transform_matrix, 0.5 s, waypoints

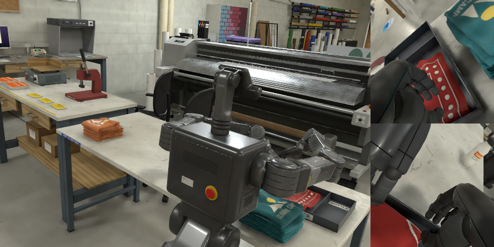R 596 -4 91, 0 0 -100, -1 100 0, 19, tips 15 30 124, 21 64 125, 4 64 126, -13 64 122, -28 66 109. L 458 -3 92, 0 0 -100, -2 100 0, 19, tips 15 -29 124, 21 -64 125, 4 -64 125, -13 -64 122, -27 -66 109. Base. Camera -839 -579 778, 72 62 -31, 67 -74 6
right matrix: -1.000 -0.006 0.001 0.596 -0.006 1.000 -0.001 -0.004 -0.001 -0.001 -1.000 0.091; gripper: 0.019; thumb: 0.015 0.030 0.124; index: 0.021 0.064 0.125; middle: 0.004 0.064 0.126; ring: -0.013 0.064 0.122; little: -0.028 0.066 0.109
left matrix: -1.000 -0.018 0.001 0.458 -0.018 1.000 -0.002 -0.003 -0.001 -0.002 -1.000 0.092; gripper: 0.019; thumb: 0.015 -0.029 0.124; index: 0.021 -0.064 0.125; middle: 0.004 -0.064 0.125; ring: -0.013 -0.064 0.122; little: -0.027 -0.066 0.109
base: 0.000 0.000 0.000

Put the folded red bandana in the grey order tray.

right matrix: -1.000 -0.004 0.000 0.596 -0.004 1.000 -0.002 -0.008 0.000 -0.002 -1.000 0.116; little: -0.027 0.067 0.110
left matrix: -1.000 -0.017 0.000 0.459 -0.017 1.000 -0.001 -0.006 0.000 -0.001 -1.000 0.118; gripper: 0.020
